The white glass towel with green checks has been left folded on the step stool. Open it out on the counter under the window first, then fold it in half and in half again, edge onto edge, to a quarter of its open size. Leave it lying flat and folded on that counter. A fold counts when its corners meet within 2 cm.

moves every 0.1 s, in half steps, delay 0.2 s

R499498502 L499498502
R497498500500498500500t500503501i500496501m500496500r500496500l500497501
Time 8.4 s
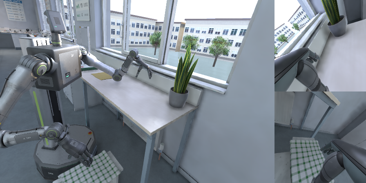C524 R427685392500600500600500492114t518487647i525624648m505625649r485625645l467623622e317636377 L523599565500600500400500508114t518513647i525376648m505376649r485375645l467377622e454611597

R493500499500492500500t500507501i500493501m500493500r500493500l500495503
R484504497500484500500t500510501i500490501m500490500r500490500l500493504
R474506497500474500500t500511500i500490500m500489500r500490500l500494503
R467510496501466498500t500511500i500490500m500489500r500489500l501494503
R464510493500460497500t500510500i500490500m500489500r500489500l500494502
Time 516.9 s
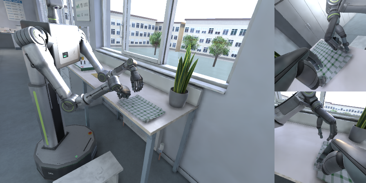C524 R476622488477589538578494562000t517549647i521563650m508552580r489548572l475548565e397617443 L503615511506599486460515590030t518468648i525421649m505421649r485420645l468417630e424606564

R496516507m500500502r500501501 L502536486
R497516503 L498528496497500497500
R497514500 L497520500
R498508499 L497512500
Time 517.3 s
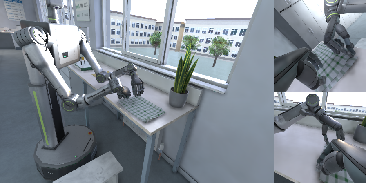C524 R476624490473587540575494566000t517549647i521563650m508552580r488549571l474548565e398616443 L505621504509597478462524589030t518468648i525421649m505421649r485420645l468417630e421608562

hold
hold
R499498502
hold
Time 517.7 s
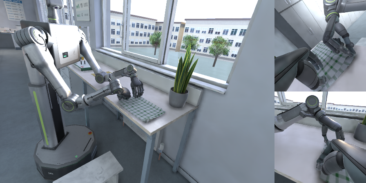C524 R476626490472587540575494566000t517549647i521563650m508552581r488549572l474548565e397617443 L505624504510597478462524589030t518468648i525421649m505421649r485420645l468417630e419609562

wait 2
R500500503 L499500502
R502502504 L499502502
hold
L497502500
hold
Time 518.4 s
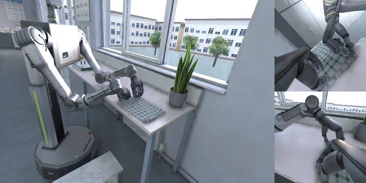C524 R476626490473587540575494566000t517549647i521563650m508552581r488549572l474548565e397617444 L505625504510597478462524589030t518468648i525421649m505421649r485420645l468417630e419609562

hold
hold
hold
R499500502 L499500502
hold
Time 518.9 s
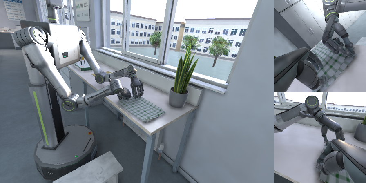C524 R476626490473587540575494566000t517549647i521563650m508552581r488549572l474548565e397617444 L505625504510597478462524589030t518468648i525421649m505421649r485420645l468417630e419609562

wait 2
R497500500 L497500500
R497502500
L498500499
hold
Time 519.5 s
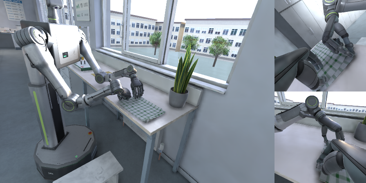C524 R476627490473587540575494566000t517549647i521563650m508552581r488549572l474548565e397617444 L505625504510597478462524589030t518468648i525421649m505421649r485420645l468417630e419609562

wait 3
R498500499
hold
hold
R499500502t501513497i501489496m500500501l501500501
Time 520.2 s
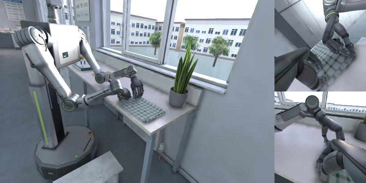C524 R476627490473587540575494566000t517549647i521563650m508552581r488549572l474548565e397617444 L506626504510597478462524589030t518468648i525421649m505421649r485420645l468417630e419609562

Rt503528490i504474488m500500501l501500500
Rt506541481i507461477m500500498r500500498l500500499
Rt507542479i508459476m500500496r500501497l500501497
Rr500501497
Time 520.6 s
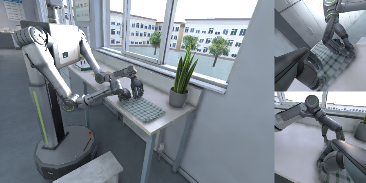C524 R476627490473587540575494566000t515552647i520562649m508552582r488549572l475548565e397617444 L506626504510597478462524589030t518468648i525421649m505421649r485420645l468417630e419609562

Rm500500497r500501497l500501497
Ri509458476m500501497r500501497l500501498
Rt510539480i509457475
Rm500501498
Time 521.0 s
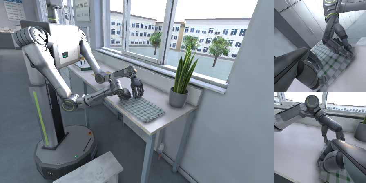C524 R476627490473587540575494566000t513555647i520563650m508552577r488550568l474549562e397617444 L505626504510597478462524589030t518468648i525421649m505421649r485420645l468417630e419609562

Rt510539480i509456475
hold
hold
R497502500
hold
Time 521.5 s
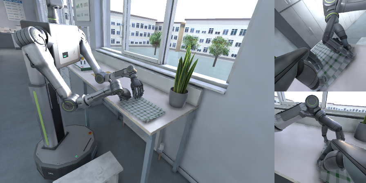C524 R476627490473587540575493566000t513556647i520563650m508554575r488551567l474550561e397617444 L505626504510597478462524589030t518468648i525421649m505421649r485420645l468417630e419609562

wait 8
L500498503
L503498505
L506498508
L509500511
L509500511
L511498512
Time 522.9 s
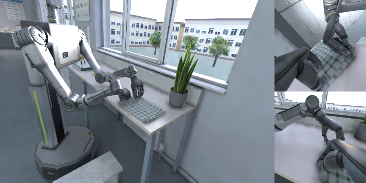C524 R476627490473587540575493566000t513556647i520563650m508554575r488551567l474550561e397617444 L506626504510597478462525589030t518468648i525421649m505421649r485420645l468417630e419609563

L508498509
L508498506
hold
hold
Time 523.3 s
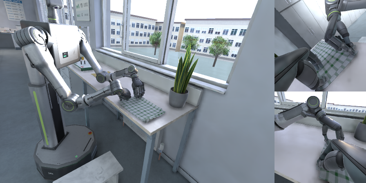C524 R476627490473587540575493566000t513556647i520563650m508554575r488551567l474550561e397617444 L508626506510597478462524589030t518468648i525421649m505421649r485420645l468417630e421608565

L499498502
hold
hold
hold
hold
Lt499501501
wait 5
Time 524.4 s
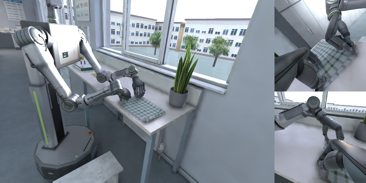C524 R476627490473587540575493566000t513556647i520563650m508554575r488551567l474550561e397617444 L509626507510597478462524589030t518468648i525421649m505421649r485420645l468417630e421608565

hold
hold
hold
Lt499501499
hold
hold
hold
hold
hold
hold
hold
Lt500500501
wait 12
Lt500501499
hold
hold
hold
Lt500500501
hold
R496502502
R495500503
hold
hold
hold
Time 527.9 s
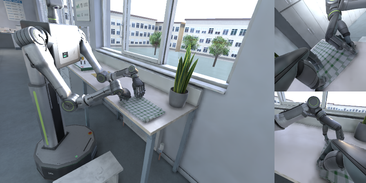C524 R476627490473588540575493566000t512556647i520563650m508554575r488551567l474550561e397617444 L509626507510597478462524589030t518468648i525421649m505421649r485420645l468417630e422608565

hold
hold
hold
Lt500500499
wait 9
L500498503
L503498505
L506498508
R497500503 L509498511t500500501
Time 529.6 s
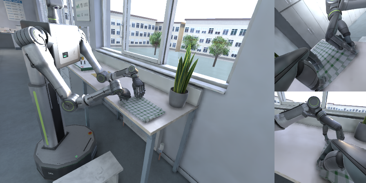C524 R476627491473588540575494566000t512556647i520563650m508554575r488551567l474550561e397617444 L509626507510597478462524589030t518468647i525421649m505421649r485420645l468417630e422608565

L511498512
L511498512
L508498509
L505498507t499501500
